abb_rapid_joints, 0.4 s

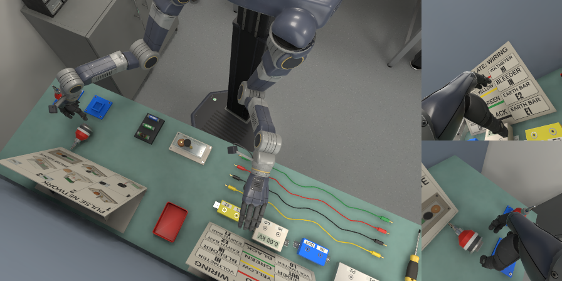R joints 20 41 -7 66 -10 -89 63, 593 -373 101, 8 29 -95, 28 -92 -26, 60, tips 15 9 124, 24 84 126, 6 85 125, -10 40 66, -21 39 60. L joints -42 15 76 115 5 -54 -20, 506 381 197, 46 19 -87, -80 -33 -50, 96, tips 15 12 123, 21 -106 124, 4 -106 125, -13 -107 122, -28 -104 102. Torso joints 635. Base. Camera 655 374 1181, -26 -22 -94, -60 80 -2
T_ROB_R: MoveAbsJ [19.6,41.5,-7.5,66.3,-10.0,-89.3,62.7], vmax, fine, tool0;
T_ROB_R: g_MoveTo 60.1;
T_ROB_R: Set_thumb [14.8,9.2,124.1];
T_ROB_R: Set_index [23.6,84.0,125.6];
T_ROB_R: Set_middle [6.4,84.5,125.4];
T_ROB_R: Set_ring [-9.7,39.9,65.6];
T_ROB_R: Set_little [-21.2,39.3,59.7];
T_ROB_L: MoveAbsJ [-42.1,14.8,75.5,115.1,4.9,-53.8,-20.3], vmax, fine, tool0;
T_ROB_L: g_MoveTo 96.0;
T_ROB_L: Set_thumb [15.1,12.0,123.1];
T_ROB_L: Set_index [21.1,-105.7,124.2];
T_ROB_L: Set_middle [4.0,-106.2,125.3];
T_ROB_L: Set_ring [-12.5,-106.9,121.5];
T_ROB_L: Set_little [-28.1,-104.4,102.2];
Set_torso [634.6];
Set_base [0.0,0.0,0.0];

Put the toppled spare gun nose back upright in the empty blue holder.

T_ROB_R: MoveAbsJ [14.7,48.2,-10.3,53.0,-17.9,-90.6,73.2], vmax, fine, tool0;
T_ROB_R: g_MoveTo 59.6;
T_ROB_R: Set_thumb [14.9,9.2,124.1];
T_ROB_R: Set_index [23.6,83.8,125.6];
T_ROB_R: Set_middle [6.4,84.6,125.4];
T_ROB_R: Set_ring [-9.8,40.1,65.5];
T_ROB_R: Set_little [-20.7,39.5,59.1];
T_ROB_L: MoveAbsJ [-42.1,14.8,75.6,115.1,4.9,-53.8,-20.2], vmax, fine, tool0;
T_ROB_L: Set_thumb [15.0,11.9,123.1];
